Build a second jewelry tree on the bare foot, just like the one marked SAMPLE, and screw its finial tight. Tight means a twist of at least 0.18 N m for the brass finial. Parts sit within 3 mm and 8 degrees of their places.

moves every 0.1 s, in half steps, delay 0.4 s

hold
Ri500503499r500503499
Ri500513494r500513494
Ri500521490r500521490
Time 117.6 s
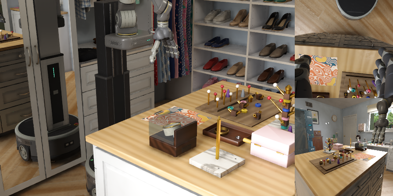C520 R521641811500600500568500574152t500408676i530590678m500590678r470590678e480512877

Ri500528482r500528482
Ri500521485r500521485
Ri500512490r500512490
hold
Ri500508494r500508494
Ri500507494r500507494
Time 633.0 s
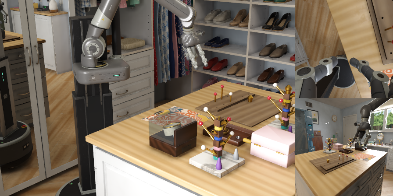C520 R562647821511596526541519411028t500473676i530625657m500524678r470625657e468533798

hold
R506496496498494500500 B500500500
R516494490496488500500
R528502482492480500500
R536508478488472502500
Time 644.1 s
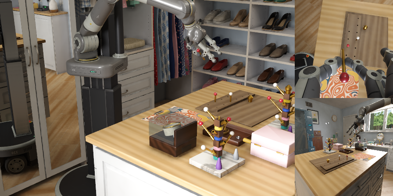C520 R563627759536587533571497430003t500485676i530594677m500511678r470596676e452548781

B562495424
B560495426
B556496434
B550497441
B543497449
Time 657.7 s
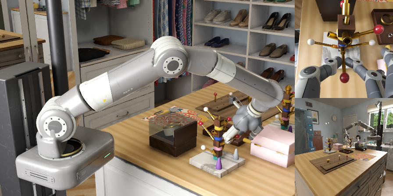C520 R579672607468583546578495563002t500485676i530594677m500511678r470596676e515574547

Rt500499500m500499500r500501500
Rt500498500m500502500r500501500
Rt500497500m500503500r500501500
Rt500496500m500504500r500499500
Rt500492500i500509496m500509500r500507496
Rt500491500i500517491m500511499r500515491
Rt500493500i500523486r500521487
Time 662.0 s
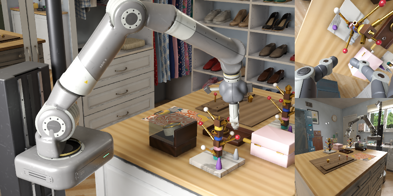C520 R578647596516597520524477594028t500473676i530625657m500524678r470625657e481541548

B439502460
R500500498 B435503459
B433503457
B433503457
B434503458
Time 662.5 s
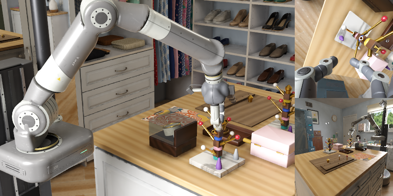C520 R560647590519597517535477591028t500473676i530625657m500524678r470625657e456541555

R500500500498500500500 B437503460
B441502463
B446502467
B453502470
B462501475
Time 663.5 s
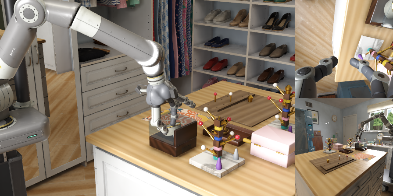C520 R515647587523597511559477577028t500473676i530625657m500524678r470625657e407541581

B489501485
B482501479
R498498500 B477501475
B472501470
R500500498 B466501464
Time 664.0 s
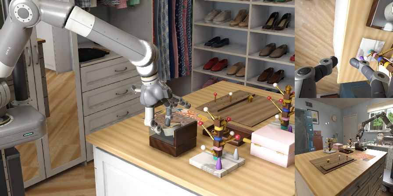C520 R512647586523597510562477575028t500473676i530625657m500524678r470625657e403541583

B461502457
B456502451
R498498498 B452503447
B448503441
B444503438
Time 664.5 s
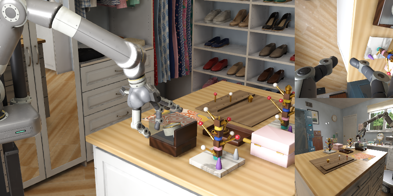C520 R499647579524597507570477567028t500473676i530625657m500524678r470625657e390541590

B440504434
B437504428
R498500500 B434505426
B432505424
B431505423
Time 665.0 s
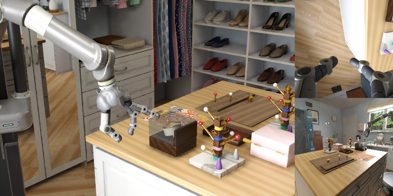C520 R472647570525597502584477550028t500473676i530625657m500524678r470625657e368541607

B430506421
B429506419
B428506420
B428506420
B428506421
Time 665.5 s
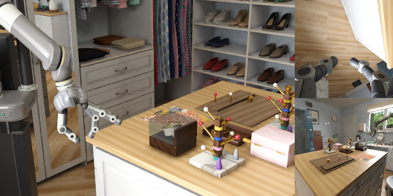C520 R436647568525597494595477523028t500473676i530625657m500524678r470625657e347541634

R500500498 B430506423
B431505424
B433505427
B436505429
B438505432
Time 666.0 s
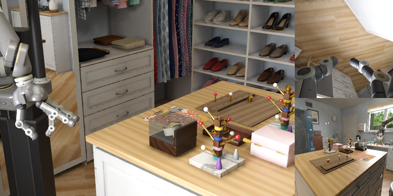C520 R399647578522597487597477492028t500473676i530625657m500524678r470625657e335541668

B441504437
R502500500 B445503442
B449503446
B453503450
R500500500 B458502456
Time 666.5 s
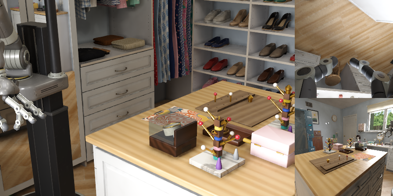C520 R369647596517597481591477465028t500473676i530625657m500524678r470625657e334541700

B463502462
B468501467
B473501474
B479501479
R500500500 B485501486
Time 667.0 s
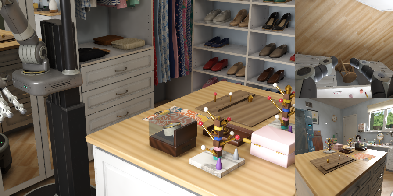C520 R352647615513597478581477447028t500473676i530625657m500524678r470625657e339541723

R502502498 B490500491
B495500496
B495500503
B489500513
B479500526
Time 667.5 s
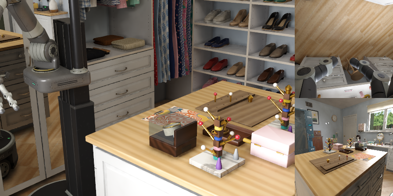C520 R346647624510597477576477439028t500473676i530625657m500524678r470625657e343541731

R508496502 B468499541
B459498555
B453497565
R502498502 B447496571
R502498502500498500500 B442495576
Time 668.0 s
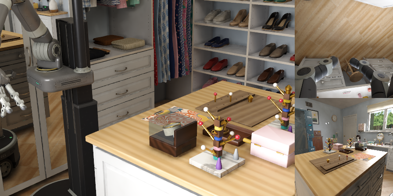C520 R364647628512597478580477444028t500473676i530625657m500524678r470625657e354541735

B438495579
B437495579
R496500502 B438494578
B440495575
B444495567
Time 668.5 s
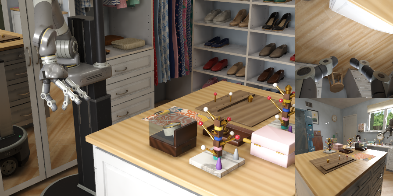C520 R423647647517597481591477465028t500473676i530625657m500524678r470625657e392542751

B450496560
B457497551
B464497540
R496500496 B473498530
R496500498 B484498517
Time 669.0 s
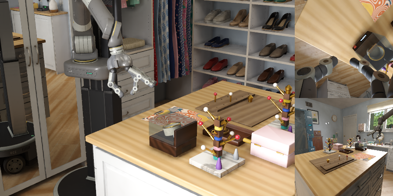C520 R490647693522597487597478494028t500473676i530625657m500524678r470625657e426541778

R492502494500502498500 B494498506
hold
hold
hold
hold
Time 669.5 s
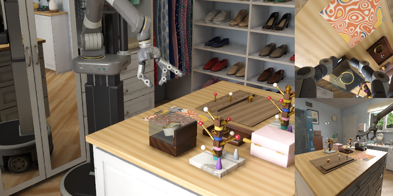C520 R508647713523597489597477503028t500473676i530625657m500524678r470625657e436541792

hold
hold
B502500503
B507500512
B515500527
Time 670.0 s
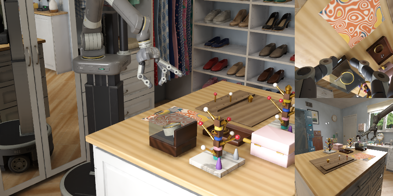C520 R508647712523597489597477503028t500473676i530625657m500524678r470625657e436541791

R502502498 B523501543
B529502558
R504500502 B535503567
B539503574
R500500500 B542504578
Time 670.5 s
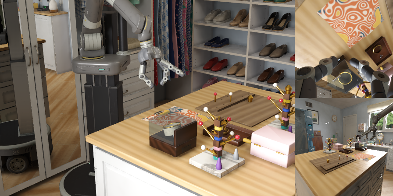C520 R513647712524597490597477507028t500473676i530625657m500524678r470625657e438541786

B543504580
B542504576
B540504572
B537504565
B532503555
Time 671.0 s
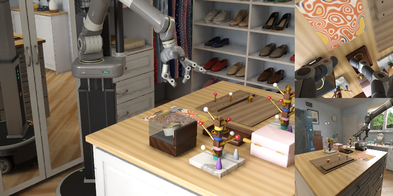C520 R544647719526597496592477531028t500473676i530625657m500524678r470625657e454541772

B525503542
R498498498 B518502529
B510502515
R496500496
hold
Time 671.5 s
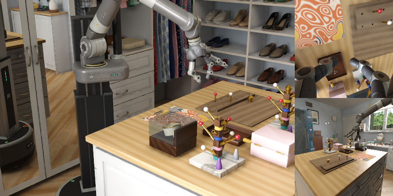C520 R572647733525597503582477552028t500473676i530625657m500524678r470625657e470541764

hold
hold
hold
hold
B500500500
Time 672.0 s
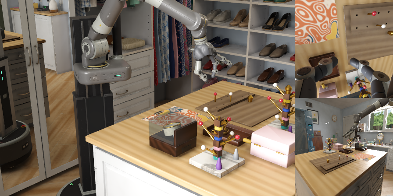C520 R576647736526597504580477556028t500473676i530625657m500524678r470625657e472541762

Re504498510
Re510496522
Re514496528
Re514496530
Re514498528
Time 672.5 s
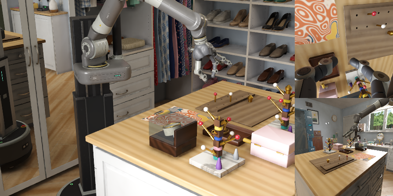C520 R576647736526597504580477556028t500473676i530625657m500524678r470625657e472541763

Re514498528
Re514500528
Re514500526
Re514500526
Re514502528
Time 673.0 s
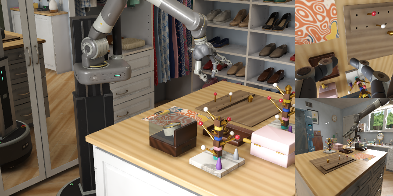C520 R576647736526597504580477556028t500473676i530625657m500524678r470625657e476540771

Re514504528
Re514504528
Re516504528
Re516504528
Re516504528
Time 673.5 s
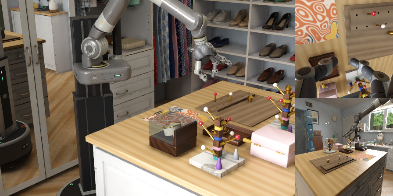C520 R576647736526597504580477556028t500473676i530625657m500524678r470625657e479541778

R500500504e512504526
R504500514496496498500e502498524
R508504528490492494500
R514512548486488490500
R518522562482486486500
